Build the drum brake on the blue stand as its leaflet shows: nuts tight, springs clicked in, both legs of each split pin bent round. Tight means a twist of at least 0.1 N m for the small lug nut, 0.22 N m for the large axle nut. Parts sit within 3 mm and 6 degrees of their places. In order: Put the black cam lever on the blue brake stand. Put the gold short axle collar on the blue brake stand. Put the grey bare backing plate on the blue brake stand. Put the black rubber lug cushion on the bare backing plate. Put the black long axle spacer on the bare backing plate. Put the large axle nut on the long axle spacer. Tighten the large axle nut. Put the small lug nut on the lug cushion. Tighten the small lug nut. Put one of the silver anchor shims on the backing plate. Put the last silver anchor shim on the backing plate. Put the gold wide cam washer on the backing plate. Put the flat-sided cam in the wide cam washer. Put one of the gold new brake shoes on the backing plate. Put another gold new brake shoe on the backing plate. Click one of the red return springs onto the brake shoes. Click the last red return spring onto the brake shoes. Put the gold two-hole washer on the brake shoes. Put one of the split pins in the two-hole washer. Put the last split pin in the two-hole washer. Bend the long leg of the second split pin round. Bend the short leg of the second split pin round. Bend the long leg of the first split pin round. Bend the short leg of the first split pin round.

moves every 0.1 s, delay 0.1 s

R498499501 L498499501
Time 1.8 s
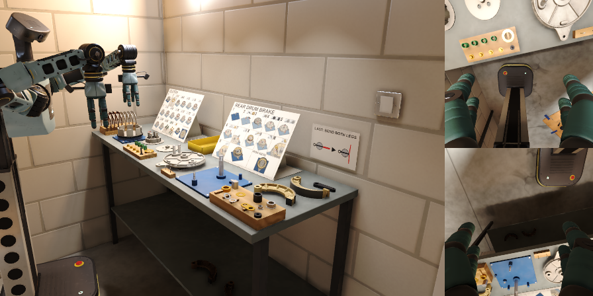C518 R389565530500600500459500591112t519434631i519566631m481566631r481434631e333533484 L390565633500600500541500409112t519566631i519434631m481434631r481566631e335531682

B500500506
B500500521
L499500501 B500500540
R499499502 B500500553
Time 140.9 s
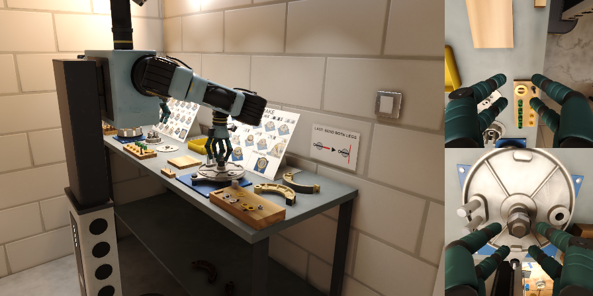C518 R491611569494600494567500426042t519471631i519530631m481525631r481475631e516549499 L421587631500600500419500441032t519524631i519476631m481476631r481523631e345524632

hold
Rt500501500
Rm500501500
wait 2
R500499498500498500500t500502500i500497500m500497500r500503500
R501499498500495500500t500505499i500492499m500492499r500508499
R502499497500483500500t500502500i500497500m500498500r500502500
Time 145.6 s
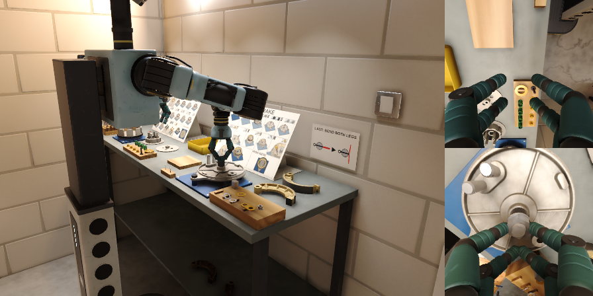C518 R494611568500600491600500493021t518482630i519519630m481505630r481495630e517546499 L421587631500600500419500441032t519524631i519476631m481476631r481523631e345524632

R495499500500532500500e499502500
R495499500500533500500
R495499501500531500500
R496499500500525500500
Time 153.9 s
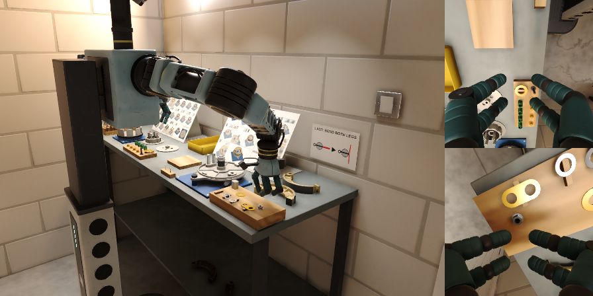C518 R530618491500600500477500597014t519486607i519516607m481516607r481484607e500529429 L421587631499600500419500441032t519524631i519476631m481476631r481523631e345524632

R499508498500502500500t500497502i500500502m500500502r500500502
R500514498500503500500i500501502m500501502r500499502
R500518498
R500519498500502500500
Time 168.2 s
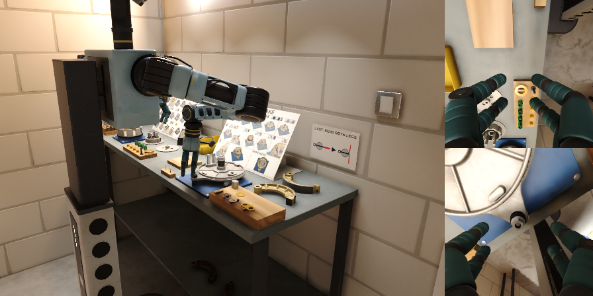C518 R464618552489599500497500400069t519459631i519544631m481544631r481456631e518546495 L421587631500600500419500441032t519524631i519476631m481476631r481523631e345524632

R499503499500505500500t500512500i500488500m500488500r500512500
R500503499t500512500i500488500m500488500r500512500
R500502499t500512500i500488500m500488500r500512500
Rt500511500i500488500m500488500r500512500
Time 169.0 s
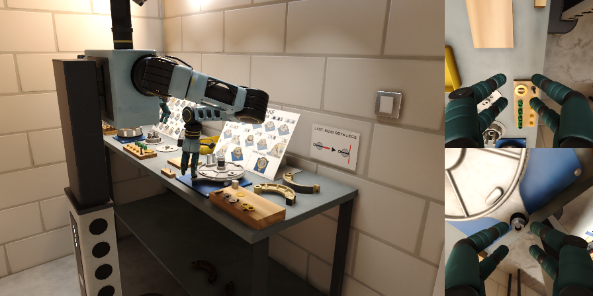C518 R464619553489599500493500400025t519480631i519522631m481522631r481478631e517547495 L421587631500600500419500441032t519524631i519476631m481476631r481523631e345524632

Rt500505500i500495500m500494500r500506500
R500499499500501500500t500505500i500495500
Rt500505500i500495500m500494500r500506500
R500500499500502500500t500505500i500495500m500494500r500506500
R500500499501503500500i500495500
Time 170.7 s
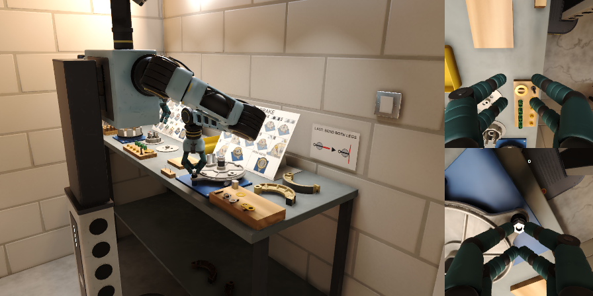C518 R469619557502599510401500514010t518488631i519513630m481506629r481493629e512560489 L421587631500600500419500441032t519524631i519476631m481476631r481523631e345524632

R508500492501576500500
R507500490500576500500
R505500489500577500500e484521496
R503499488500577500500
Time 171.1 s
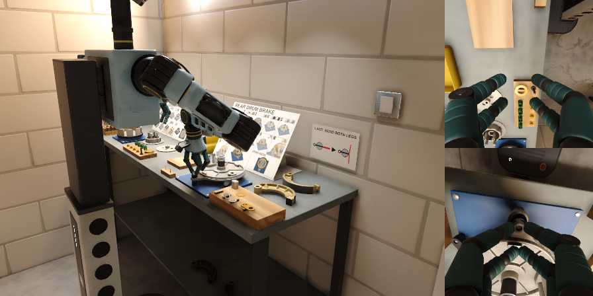C518 R472619554509599505453500588010t518488631i519514630m481506629r481493629e507567486 L421587631500600500419500441032t519524631i519476631m481476631r481523631e345524632

R501499488500576499500
R498500488500576499500
R496500488500576500500e487513498
R494500489501576500500e500499502
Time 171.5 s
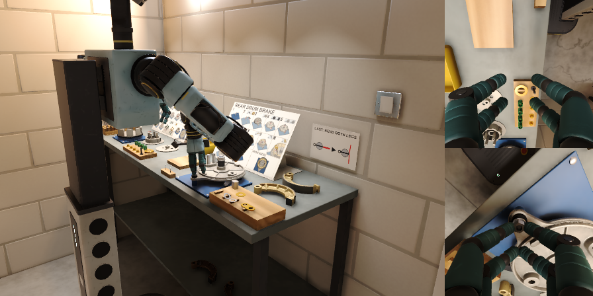C518 R473619551510599496534500594010t518488631i519514631m481506629r481493629e501574485 L421587631500600500419500441032t519524631i519476631m481476631r481523631e345524632

R492499490501576500500e512487507
R491499492500576500500e512488506
R490499494500576500500e507492504
R489500496500576500500e501498501
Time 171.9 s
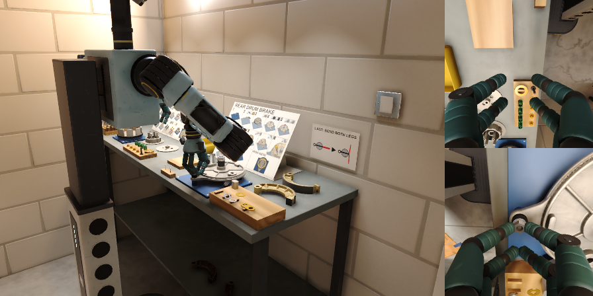C518 R470619548505599491588500548010t518488631i519514631m481506629r481493629e504571487 L421587631499600500419499441032t519524631i519476631m481476631r481523631e345524632

R489500498500573500500e498502498
R491500499500565500500e495506496
R493499500500552500500
R495499500500533500500
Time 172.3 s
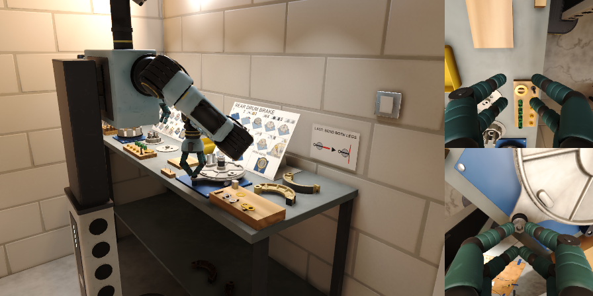C518 R467619548497599490596500473010t518488631i519514631m481506629r481493629e503572486 L421587631500600500419500441032t519524631i519476631m481476631r481523631e345524632

hold
hold
hold
hold
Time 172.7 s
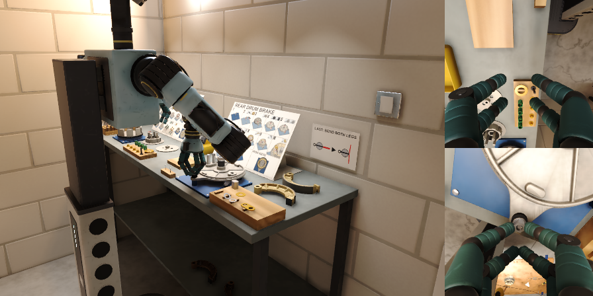C518 R466619549495599491588500453010t518488631i519514631m481506629r481493629e502573485 L421587631500600500419500441032t519524631i519476631m481476631r481523631e345524632

R500500498500498500500t500505498i499492497
R501500498500494500500t500502499i500496499m500499500r500501500
R503500497500483500500t500499500i500501500m500501500r500499500
R505499497500470500500t500497500i500503500m500503500r500497500
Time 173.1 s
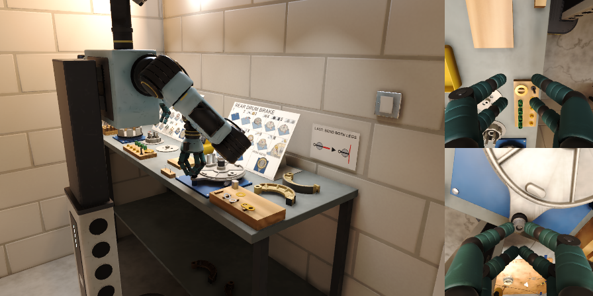C518 R466619548496599490591500459011t518487631i519514631m481507629r481493629e503573485 L421587631500600500419500441032t519524631i519476631m481476631r481523631e345524632

R507499497500453500500t500496500i500505500m500505500r500495500
R509499498500440500500t500494500i500506500m500508501r500492501
R510500500500432500500i500503500m500508501r500492501e518477510
R510500502500429500500m500507502r500493502e518475511
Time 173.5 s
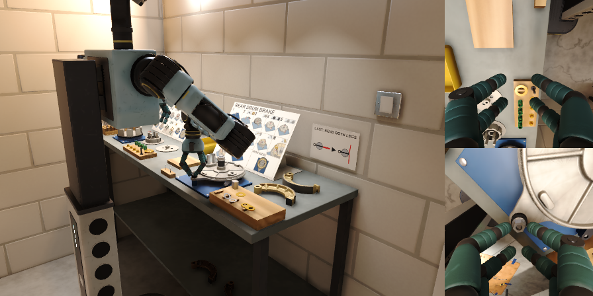C518 R469619548503599490597499525023t518481631i519520631m481515630r481485630e507568488 L421587631500600500419500441032t519524631i519476631m481476631r481523631e345524632

R509499504500428500500m500505501e517475511
R508499505500427500500m500503501r500497501e515476510
R507499507500427500500e514476510
R506499508499427500500
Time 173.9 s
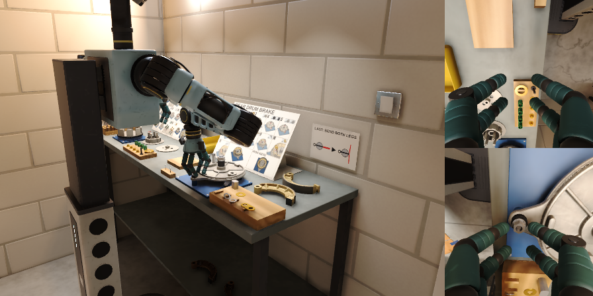C518 R472619550509599495558499581023t518480631i519520631m481518631r481481631e512560491 L421587631500600500419500441032t519524631i519476631m481476631r481523631e345524632

R503499509499427500500m500501500
R501499509499427500500
R499499509500427500500
R497499509500427500500e509477507
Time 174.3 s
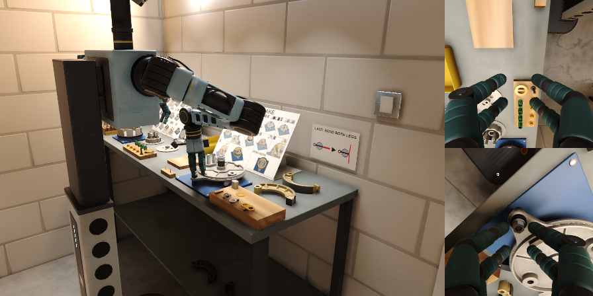C518 R473619554510599503472500596023t518480631i519520631m481519631r481481631e515554494 L421587631500600500419500441032t519524631i519476631m481476631r481523631e345524632

R495499508500427500500e508476508
R493499507500427500500
R492499505500427500500
R490499504500427500500
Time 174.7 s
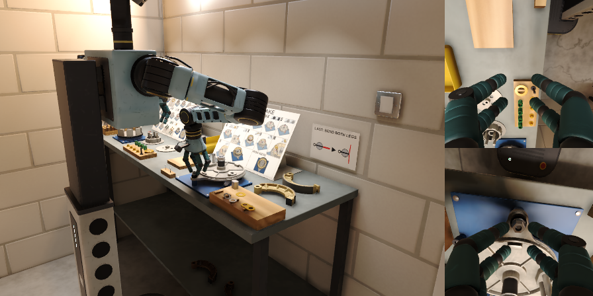C518 R470619556505599510412500547023t518480631i519520631m481519631r481481631e517546496 L421587631500600500419500441032t519524631i519476631m481476631r481523631e345524632

R490500501500427500500
R489500500500427500500
R490499497500427500500e502478510
R490499495500427500500
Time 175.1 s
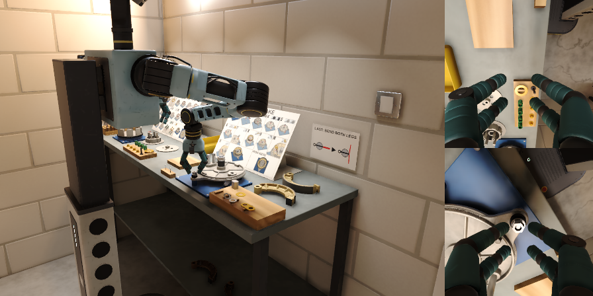C518 R467619557497599510405500469023t518480631i519520631m481519631r481481631e519540498 L421587631500600500419500441032t519524631i519476631m481476631r481523631e345524632

R491499493500427500500
R492500492500427500500
R493500490500427500500
R495500489500428500500
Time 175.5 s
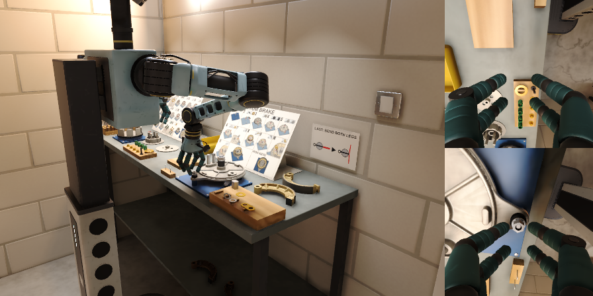C518 R464619554491599505456500410023t518480631i519520631m481519631r481481631e519534501 L421587631500600500419500441032t519524631i519476631m481476631r481523631e345524632

R497499490500436500500
R499499492500446500500
R500499494500465500500
R500500496500481499500
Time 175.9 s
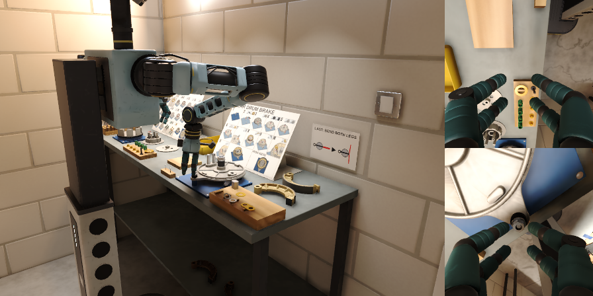C518 R464619552489599500508500400023t518480631i519520631m481519631r481481631e518530504 L421587631500600500419500441032t519524631i519476631m481476631r481523631e345524632

hold
hold
hold
hold
Rt500505500i500496500m500496500r500505500
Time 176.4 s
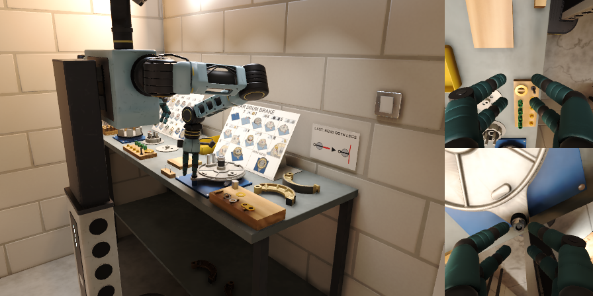C518 R464619552490600499514500401023t518480631i519519631m481519631r481481631e518530505 L421587631500600500419500441032t519524631i519476631m481476631r481523631e345524632

hold
Rt500505500i500496500m500496500r500505500
R500499499500501500500t500505500i500496500m500496500r500505500
R500499499500503500500i500496500m500496500
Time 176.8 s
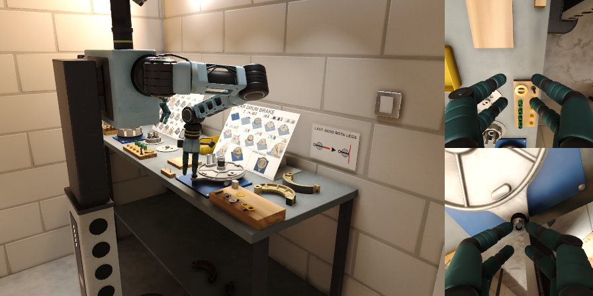C518 R464619552490600499514500401013t518486631i519515631m481515631r481486631e518530505 L421587631500600500419500441032t519524631i519476631m481476631r481523631e345524632

R500499500500507500500t500501500i500499500m500499500r500501500
R500500501500518500500t500503498i500495498m500496498r500505498
R500500503500531500500t500506497i500491496m500493497r500508496e501504497
R501500505500549500500
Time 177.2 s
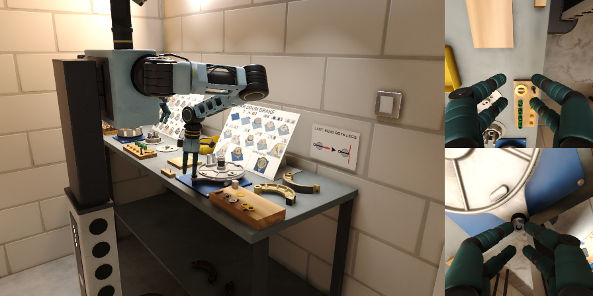C518 R464619553490600501492500400010t518487631i519513630m481509629r481493629e518531504 L421587631500600500419500441032t519524631i519476631m481476631r481523631e345524632

R502499507501564500500t500507498i500491497m500494498r500506498
R505499508501574500500
R507499507501578500500
R508500505501579500500
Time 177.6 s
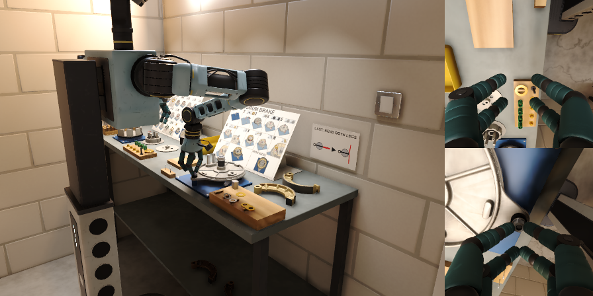C518 R465619556493599507431500427010t518488631i519513631m481508629r481494629e519535501 L421587631500600500419500441032t519524631i519476631m481476631r481523631e345524632

R510500504501579500500
R510500501501580500500e498519491
R511500499501580500500
R511500496501580500500
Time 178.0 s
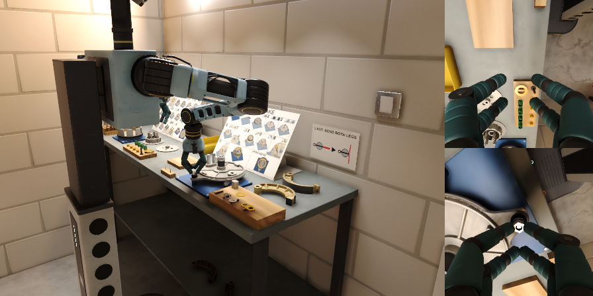C518 R469619557502599510401500516010t518488631i519513631m481508629r481495629e518542498 L421587631500600500419500441032t519524631i519476631m481476631r481523631e345524632

R510500494501580500500
R508500492501580500500
R507500490500580500500e494522493
R505500489500580500500e493522493
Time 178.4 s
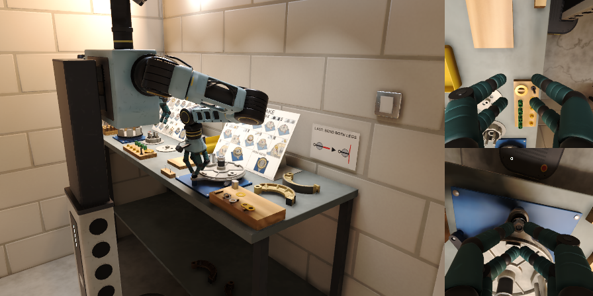C518 R472619555509599505449500586010t518488631i519513631m481508629r481495629e516549495 L421587631500600500419500441032t519524631i519476631m481476631r481523631e345524632

R503500488500579500500e492522493
R500500487501579500500e491523491
R498500487501580500500e489524491
R495500488501580500500e488524491
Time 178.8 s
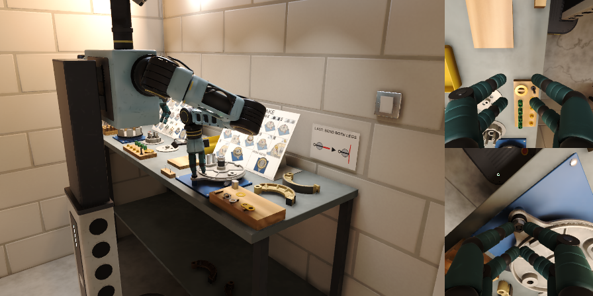C518 R473619551510599498523500597010t518488631i519513631m481508629r481495629e514556492 L421587631500600500419500441032t519524631i519476631m481476631r481523631e345524632

R493500489500580500500
R491500491500579500500
R490500493500579500500
R489500495500579500500
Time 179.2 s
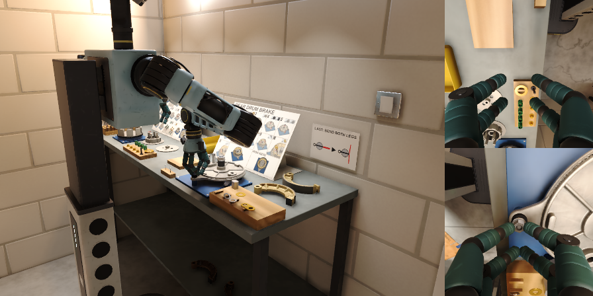C518 R470619548504599491589500545010t518488631i519513631m481508629r481495629e509565489 L421587631500600500419500441032t519524631i519476631m481476631r481523631e345524632

R489500497500578499500e483523490
R490500499500569499500
R492500500500557499500
R495500500500537500500
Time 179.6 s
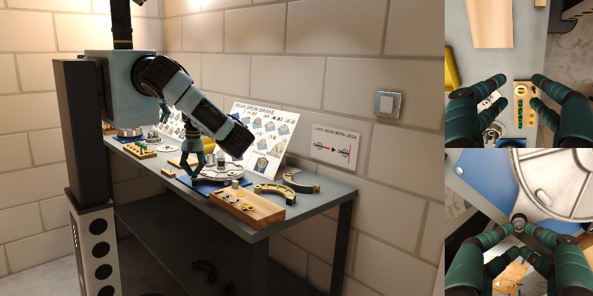C518 R467619548497599490595500469010t518488631i519513631m481508629r481495629e504571486 L421587631500600500419500441032t519524631i519476631m481476631r481523631e345524632

hold
hold
hold
hold
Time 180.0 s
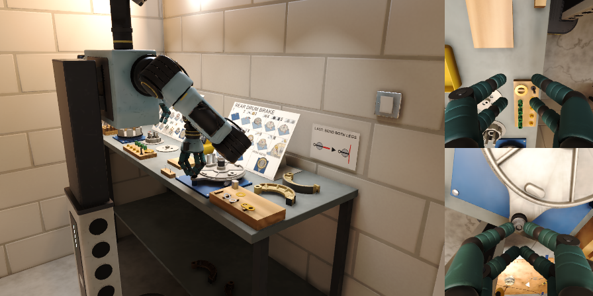C518 R466619549495599491588500453010t518488631i519513631m481508629r481495629e503573485 L421587631500600500419500441032t519524631i519476631m481476631r481523631e345524632

hold
R500500498500498500500t500503499i500496499m500499500r500501500
R500500498500494500500t499500500i500501500m500499500r500499500
R502500498500483500500t500498500i500502500m500502500r500498500
R504500497500470500500t500496500i500504500m500504500r500496500
R507499497500453500500t501494500i500506500m500507501r500491501
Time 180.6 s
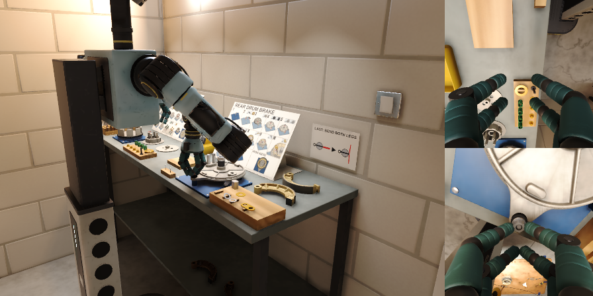C518 R466619548496599490593500462013t518486631i519515631m481509629r481493629e504572486 L421587631500600500419500441032t519524631i519476631m481476631r481523631e345524632

R509499498500440500500i500504500m500508502r500490502e517479509
R510499500500431500500m500507502r500491502e518476511
R510499502500428500500m500505501e518475511
R509499504500426500500e516476510
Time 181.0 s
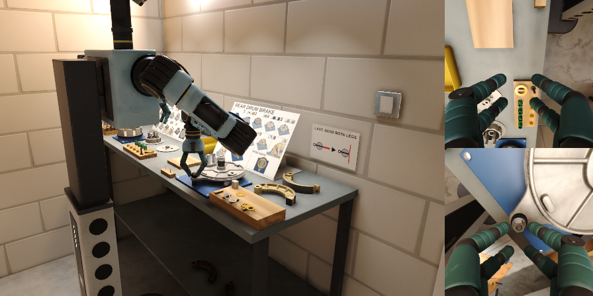C518 R469619548503599490597500525023t519481631i519519631m481517631r481483631e509565489 L421587631500600500419500441032t519524631i519476631m481476631r481523631e345524632

R509499505500426500500r500498500e515475510
R507499507500426500500m500501500
R505500508500426500500
R503500509500426500500
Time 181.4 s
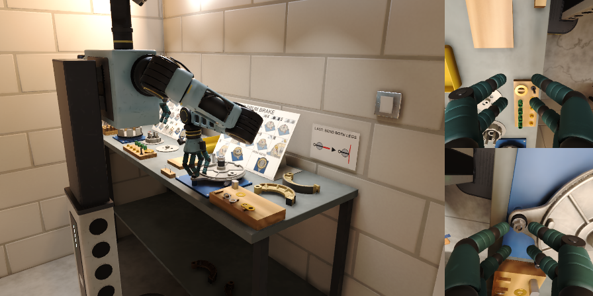C518 R472619551510599496539499592023t519480631i519520631m481519631r481481631e513558492 L421587631500600500419500441032t519524631i519476631m481476631r481523631e345524632

R501499510499426500500
R499499509499426500500e509476509
R496499509500426500500e509476508
R494499508500426500500e508476508
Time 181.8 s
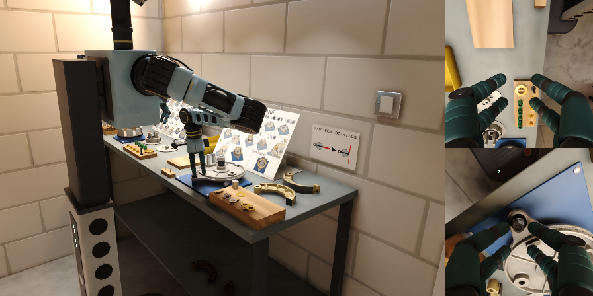C518 R472619554510599504460500592023t519480631i519520631m481519631r481481631e516551495 L421587631500600500419500441032t519524631i519476631m481476631r481523631e345524632

R493499506500426500500e506478508
R491499505500426500500e506477508
R490500503500426500500e505479507
R489500501500426500500
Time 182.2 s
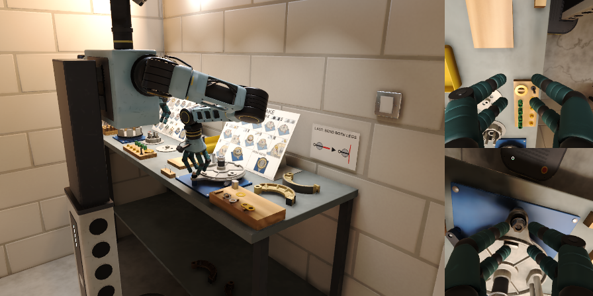C518 R470619557504599510406500534023t519480631i519520631m481519631r481481631e518544497 L421587631500600500419500441032t519524631i519476631m481476631r481523631e345524632

R489499499500426500500
R490499497500426500500
R490499495500426500500
R491499493500426500500
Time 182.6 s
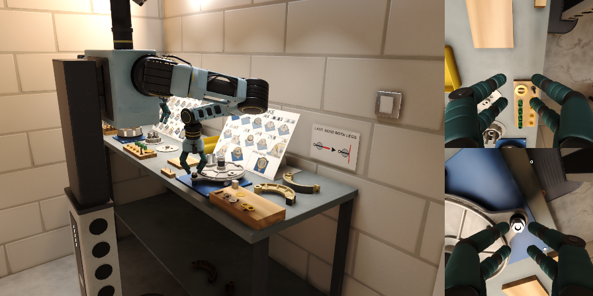C518 R466619556495599510411500455023t519480631i519520631m481519631r481481631e519538500 L421587631500600500419500441032t519524631i519476631m481476631r481523631e345524632

R492499491500425500500
R494500490500425500500
R496500489500427500500e498482512
R498500490500435500500e498484511
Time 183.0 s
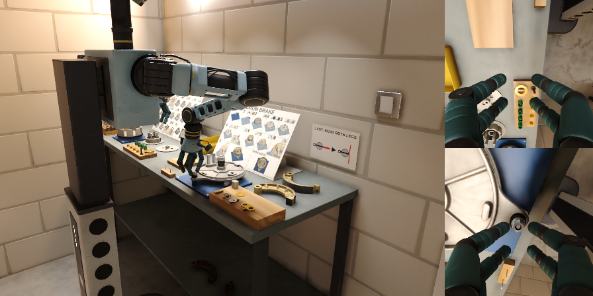C518 R464619554490599504463500407023t519480631i519520631m481519631r481481631e519532503 L421587631500600500419500441032t519524631i519476631m481476631r481523631e345524632

R500499491500446500500e498486509
R500499494500464500500
hold
hold
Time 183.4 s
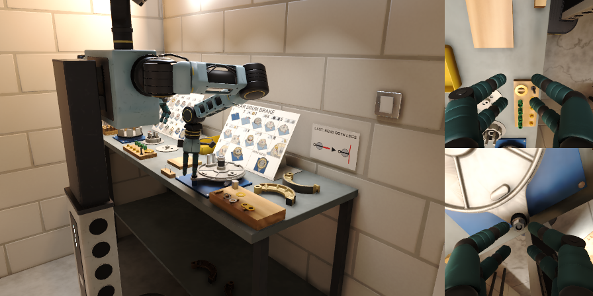C518 R464619552490599498520500402023t519480631i519520631m481519631r481481631e518529505 L421587631500600500419500441032t519524631i519476631m481476631r481523631e345524632

R500500498
hold
hold
Rt500506500i500495500m500496500r500504500
hold
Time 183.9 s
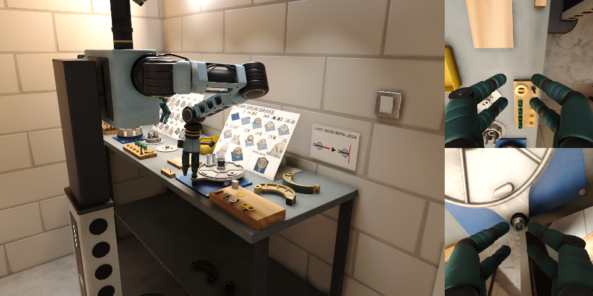C518 R464619552490599498521500402023t519481631i519519631m481519631r481481631e518529505 L421587631500600500419500441032t519524631i519476631m481476631r481523631e345524632

R500500499500501500500t500506500m500496500r500504500
Rt500504500i500495500m500496500r500504500
R500499499500503500500t500501500m500496500r500504500
R499499499500507500500t500503499i500497499m500497499r500503499
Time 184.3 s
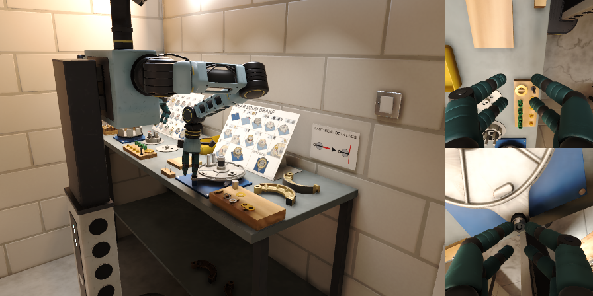C518 R464619552490599498520500402012t519487632i519514631m481514631r481486631e518529505 L421587631500600500419500441032t519524631i519476631m481476631r481523631e345524632

R499499501500518500500t500506497i500492496m500494497r500506497
R499500503500531500500t500508497i500491496m500493497r500507497
R501500506500548500500t500508497i500490496m500493497r500507497
R502500507500560500500i500491497m500496499r500504499
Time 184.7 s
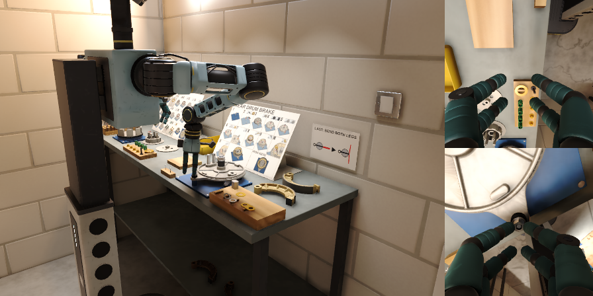C518 R464619553489599501492500400010t519488631i519513631m481507628r481493628e518531504 L421587631500600500419500441032t519524631i519476631m481476631r481523631e345524632

R504499508501569500500
R505499507501572500500
R507499506501574500500e500516491
R508500504500574500500e499516493
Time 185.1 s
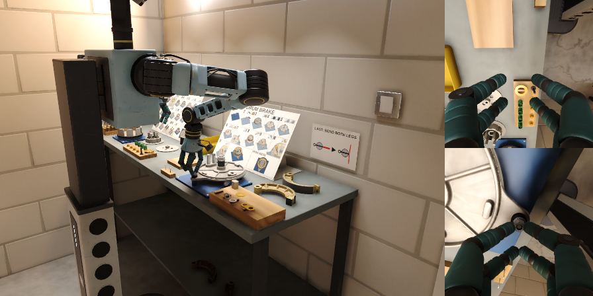C518 R465619556492599507433500426009t518488631i519514631m481507628r481493628e519536500 L421587631500600500419500441032t519524631i519476631m481476631r481523631e345524632

R509500502500574500500
R510500501500574500500
R510500498501574500500
R510499496501575500500
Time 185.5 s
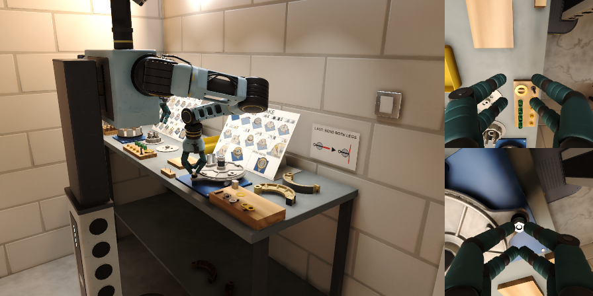C518 R469619557501599510400500508009t518488631i519514631m481507628r481493628e518542498 L421587631500600500419500441032t519524631i519476631m481476631r481523631e345524632

R509499494501575500500
R508500493500574500500e495520494
R506500491500574500500e494519495
R505500490500574500500
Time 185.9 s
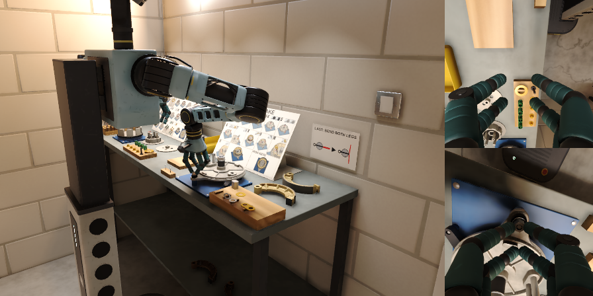C518 R472619556507599507430500571009t518488631i519514631m481507628r481493628e517548495 L421587631500600500419500441032t519524631i519476631m481476631r481523631e345524632

R503500489500574500500
R501500488500574500500
R498500488500574499500
R496500489500574499500e490522493
